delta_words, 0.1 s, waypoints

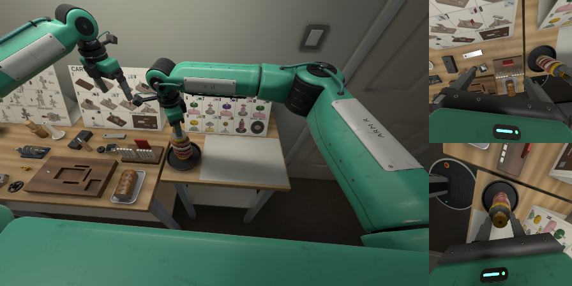R -139 432 405, -1 100 0, -41 0 91, 42. L -356 340 498, 0 100 0, 91 0 -40, 110. Base. Head 5 52. Camera 622, 0 79 62, 100 0 0

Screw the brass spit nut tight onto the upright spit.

R near 1 ccw 14 L right 0 tipaway 0 B500500500
